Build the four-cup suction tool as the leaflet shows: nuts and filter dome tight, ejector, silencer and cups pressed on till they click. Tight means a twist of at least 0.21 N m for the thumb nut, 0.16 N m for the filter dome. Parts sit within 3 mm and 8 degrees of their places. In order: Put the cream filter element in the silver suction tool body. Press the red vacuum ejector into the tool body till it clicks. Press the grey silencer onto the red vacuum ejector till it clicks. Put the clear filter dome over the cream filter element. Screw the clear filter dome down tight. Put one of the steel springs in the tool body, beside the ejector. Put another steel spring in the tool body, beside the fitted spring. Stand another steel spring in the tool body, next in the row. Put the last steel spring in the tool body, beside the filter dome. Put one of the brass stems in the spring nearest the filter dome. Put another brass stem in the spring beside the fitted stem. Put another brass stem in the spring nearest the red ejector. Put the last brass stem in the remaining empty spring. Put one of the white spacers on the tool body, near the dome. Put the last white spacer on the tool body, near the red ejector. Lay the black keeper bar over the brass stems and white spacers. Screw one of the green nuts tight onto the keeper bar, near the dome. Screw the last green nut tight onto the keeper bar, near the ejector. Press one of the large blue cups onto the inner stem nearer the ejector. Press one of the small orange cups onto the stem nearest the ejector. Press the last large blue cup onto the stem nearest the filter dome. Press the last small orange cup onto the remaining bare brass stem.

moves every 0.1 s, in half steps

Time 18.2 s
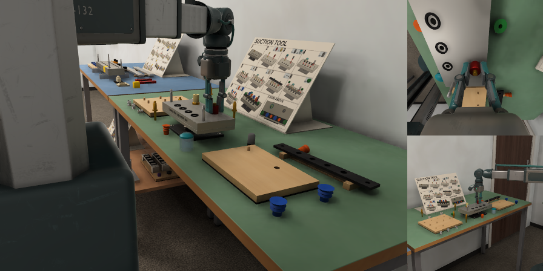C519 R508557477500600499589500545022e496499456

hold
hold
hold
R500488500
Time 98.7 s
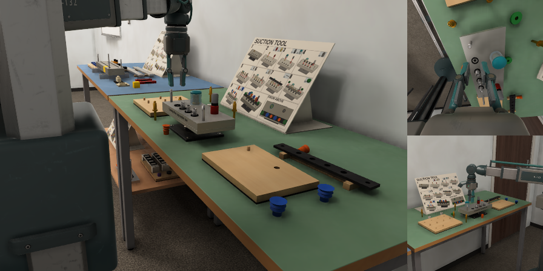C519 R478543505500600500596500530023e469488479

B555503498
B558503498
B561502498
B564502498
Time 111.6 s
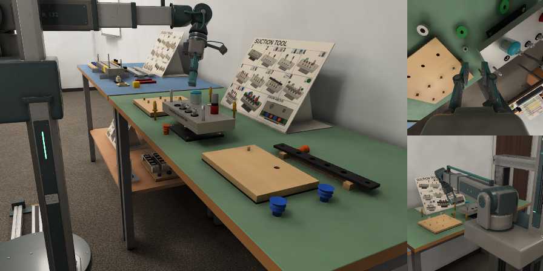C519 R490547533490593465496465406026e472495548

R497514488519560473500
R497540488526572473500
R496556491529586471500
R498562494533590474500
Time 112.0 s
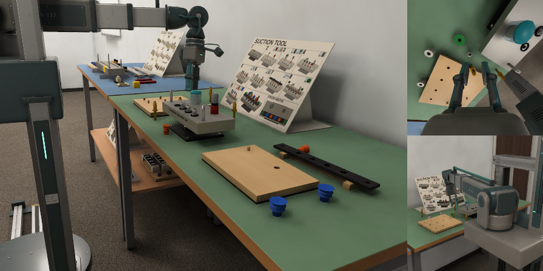C519 R490554531495599484450483415026e469497538

R499562498532586479500
R500554500525566488500
R500548500517544493504
R500540500509522496500
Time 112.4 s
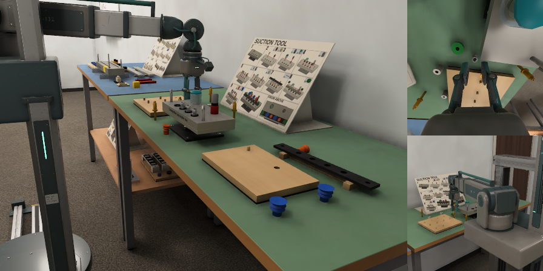C519 R490564531499600499421499439026e466505529

R500534500
R498522501
hold
R500502500
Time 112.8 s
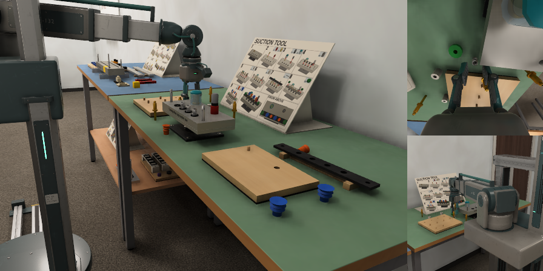C519 R490567531500600500420500440030e465508528

hold
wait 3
R500506500
R500514500
R500524500
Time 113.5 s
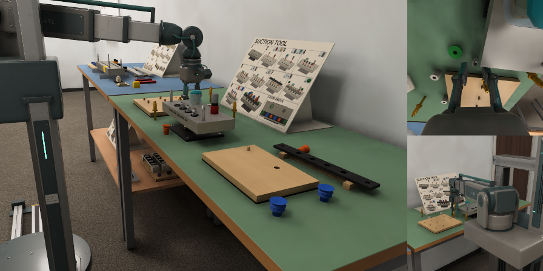C519 R490568531500600500420500440030e465509528

R500530500
R500528500
R500520500
R500512500
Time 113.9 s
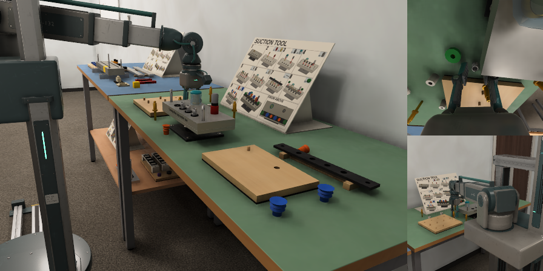C519 R490573531500600500420500440030e465513528

hold
hold
R500500500500500500478
hold
hold
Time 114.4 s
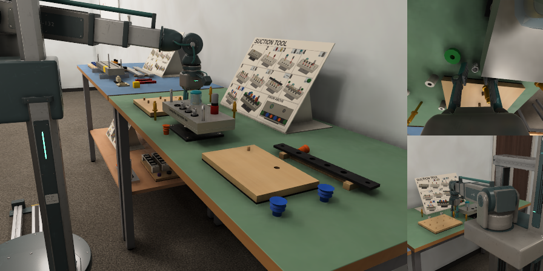C519 R490574531500600500420500440030e465514528

hold
hold
hold
R500498500
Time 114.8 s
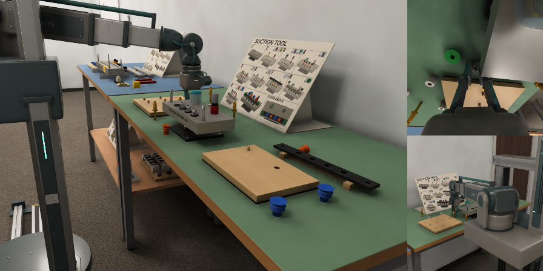C519 R490574531500600500420500440013e465514528

R500486500
R500470500
R500440500
R500414500
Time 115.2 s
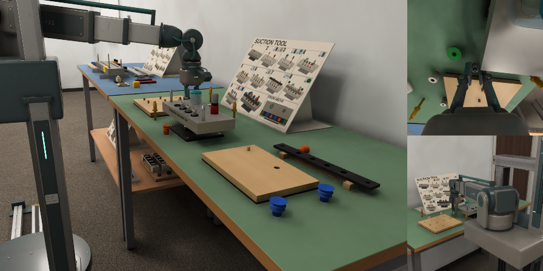C519 R490569531500600500420500440013e465510528

R500396500
R500392500
R500396500
R500406500
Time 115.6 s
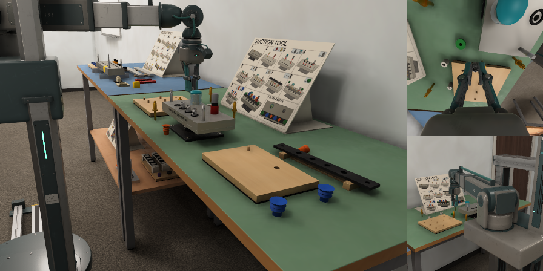C519 R490551531500600500420500440013e465494528

R500428500
R502452499
R502476499
hold
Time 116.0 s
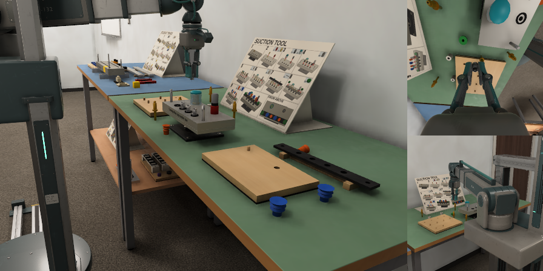C519 R490540531500600500420500440013e465486528

hold
hold
B499500500
B496499500
R500500500 B491499500
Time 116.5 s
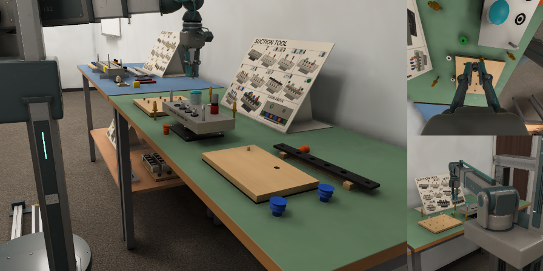C519 R490540530500600500420500440013e466486527

B485499500
B478498500
B471498499
B465498499
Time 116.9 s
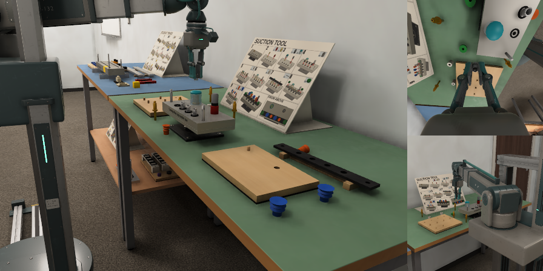C519 R494540522500600500420500440013e470485519

B460497500
B454496500
B449496499
B445495499
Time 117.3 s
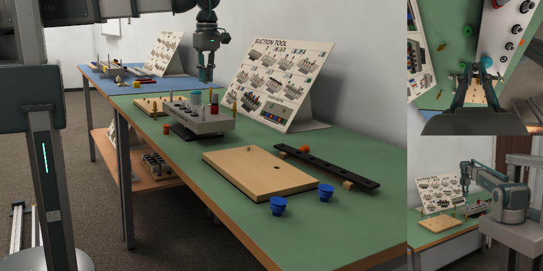C519 R503540504500600500420500441013e478485501

B441495499
B438495500
B435495499
R500500500 B432495499
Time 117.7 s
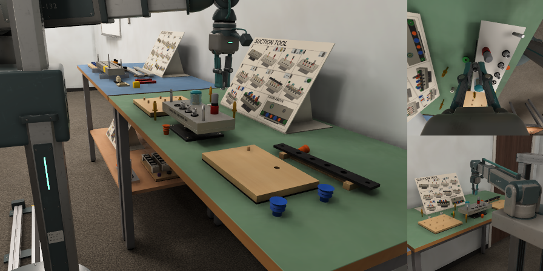C519 R515540480500600500419500441013e490485477

B430494499
B428494499
B428494499
B428493499
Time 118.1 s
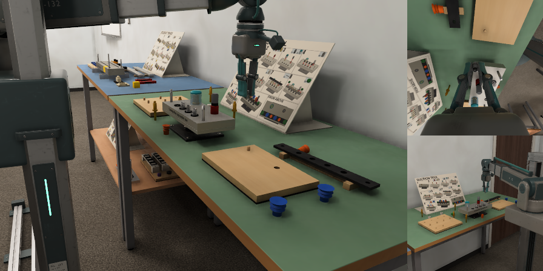C519 R529540451500600500419500441013e504485449

B428494500
B429494500
B430494499
B433494499
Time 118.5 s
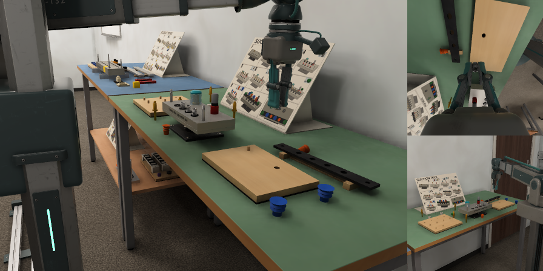C519 R543540423500600500419500441013e518485420

B436494499
B439495499
B442495499
B447495500
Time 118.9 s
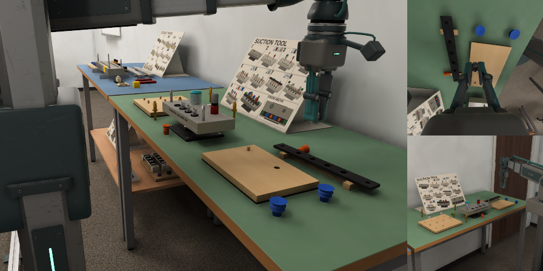C519 R555540398500600500419500441013e531485396

B452495500
B457496499
B462497499
B468497500
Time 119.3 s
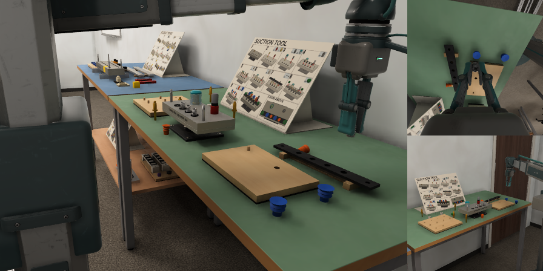C519 R564540380500600500419500441013e539485378

B474498500
B481498500
B487498500
B493500500
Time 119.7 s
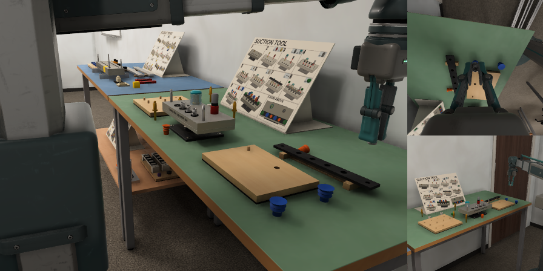C519 R568540373500600501419500441013e543485370

hold
hold
hold
hold
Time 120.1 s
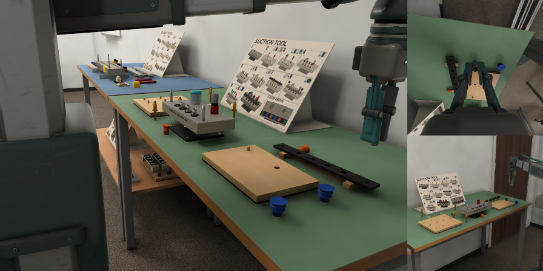C519 R568540372500600500419500441013e543485370

hold
hold
R499500503
R490498513500498500500
